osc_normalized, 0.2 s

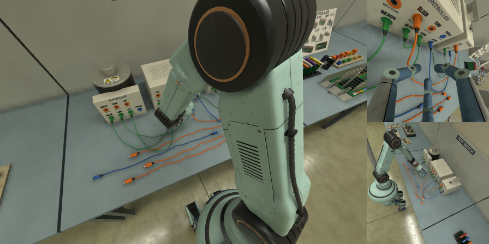R 473 -26 140, 57 -57 -59, -41 -82 40, 31, tips 0 -24 146, 20 12 146, -20 12 147. Base. Head -22 55. Camera 39 183 669, 53 -22 -82, -38 -93 0

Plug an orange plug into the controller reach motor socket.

[-0.091, -0.167, 0.006, 0.005, -0.004, -0.214, 0.56, 0.000, 0.000, 0.000, 0.000, 0.000, 0.000, 0.000, 0.000, 0.000, 0.000, 0.000, 0.000, 0.000, 0.000]
